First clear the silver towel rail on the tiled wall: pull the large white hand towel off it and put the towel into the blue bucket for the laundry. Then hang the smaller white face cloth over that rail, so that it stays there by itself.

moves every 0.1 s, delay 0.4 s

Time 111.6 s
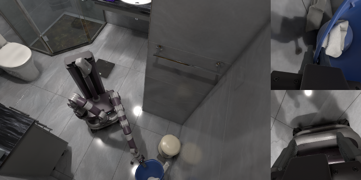C559 R424892379499600500407499462094e369802406 L523951286547570447530430435015e472882375

hold
L502497498
L503498500
L503498502498499499500
L503499505498498500500
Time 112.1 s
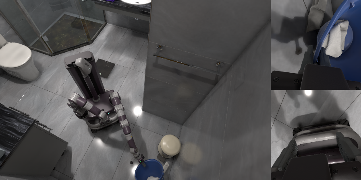C559 R424892379499600500407499462094e369802406 L522951287547571447531431435015e472880375

L504499509499498500500
L505498511500498499500
L504497513500497499500
L503497515500497500500
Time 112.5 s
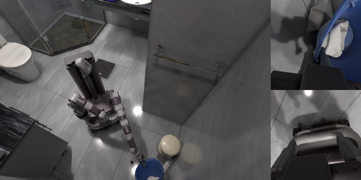C559 R424892379499600500407499462094e369802406 L523951288547570447531430435015e472879375

L503496515500498500500
L503496515500498500500
L502495515501498500500
L501495515501498500500
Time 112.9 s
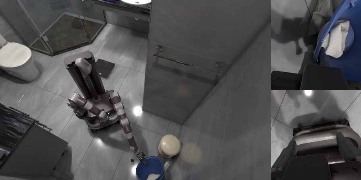C559 R424892379499600500407499462094e370802406 L524951293549571449534431436014e473875377

L499494515501498501500
L497494514502498501500
L495493513503498501500
Re500501500 L494493513502499501500e499481499
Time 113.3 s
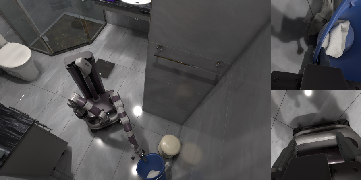C559 R424892379499600500407499462094e370802406 L525950300549573452536433435014e473870380

L493493513502499501500e499482500
Re500501500 L492492512503499501500e498485501
L492492511503500501500e498488502
Re500500500 L493493509502500501500e498490501
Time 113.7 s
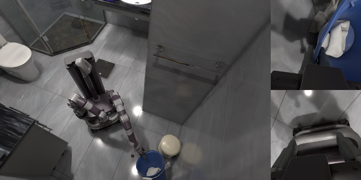C559 R424892379499600500407499462094e370802406 L523948307548576456539437433014e473864382

L495494506502499501500e499494501
L497496503e499499501
Le500500501
hold
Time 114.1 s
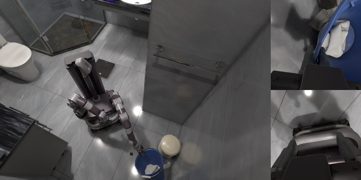C559 R424892379499600500407499462094e370802406 L519946313545580461541442429014e472855383

L500498499499500500500
hold
L500498499
hold
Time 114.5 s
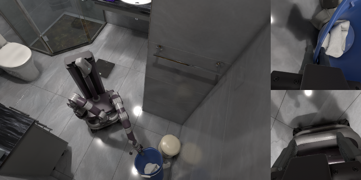C559 R424892379500600500407499462094e369802406 L518945314545581463542444429014e471853383

hold
hold
L499497502500501500500
L497497505501501500500
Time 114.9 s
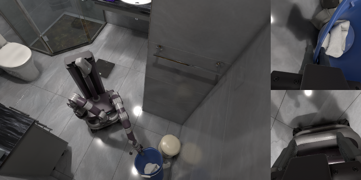C559 R424892379499600500407499462094e369802406 L518945314545581463543444429014e471853383

L495496509502500501500
L493495512502500501500
L492494516503501502500
L491494517504502502500
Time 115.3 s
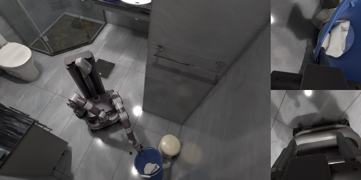C559 R424892379499600500407499462094e369802406 L517945315544582463542445428014e471852383

L491495518504501501500
L491495518503501501500
L491495517503502502500
L492496515503502501500
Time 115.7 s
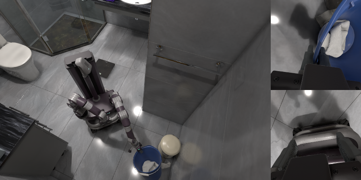C559 R424892379499600500407499462094e369802406 L514943321541585466542450425014e470847385

L494497511502500500500
L496498507501500501500
hold
L500499501500500500500
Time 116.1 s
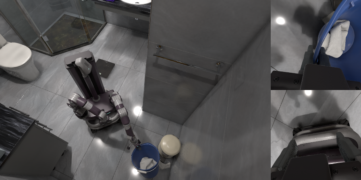C559 R424892379499600500407499462094e370802406 L510941328538587469541454421014e469841388

hold
hold
hold
hold
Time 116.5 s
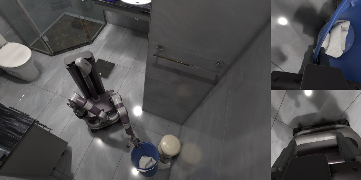C559 R424892379499600500407499462094e370802406 L509941331537588470541456420014e469839389

L498497500501500500500
L496494499501501500500
L494490498501502500500
L491485496502502501500
L487482492502503501500
L483482490502504500500
L478485489503506500500
